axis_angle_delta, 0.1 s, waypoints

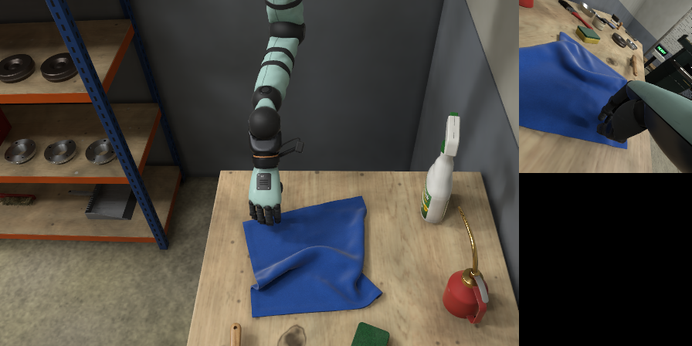R 372 -9 36, 0 -1 -100, 100 3 0, 4, tips 15 37 125, 21 56 126, 5 56 126, -12 57 122, -30 58 110. Base. Camera 1078 114 1004, -65 -13 -75, -9 99 -10

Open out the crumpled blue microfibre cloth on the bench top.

position: -0.2 -0.1 -2.1; rotation: 0.34 -0.71 -0.62 0.2; gripper: 0.5; thumb: 0.0 0.0 0.0; index: 0.0 0.1 -0.1; middle: 0.0 0.0 0.0; ring: 0.0 0.0 0.0; little: 0.0 0.0 0.0
base: 0.0 0.1 0.0
